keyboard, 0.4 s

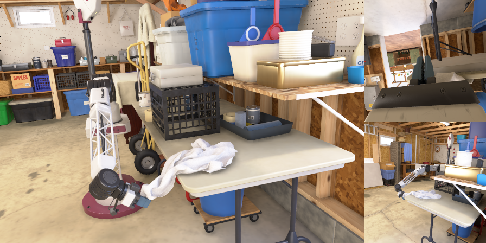R -184 623 1038, 78 59 21, -26 1 97, 3. Camera 1270, -2 27 96, 100 6 0

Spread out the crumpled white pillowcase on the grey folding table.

> r85 s8 k5 e5 j7 x1
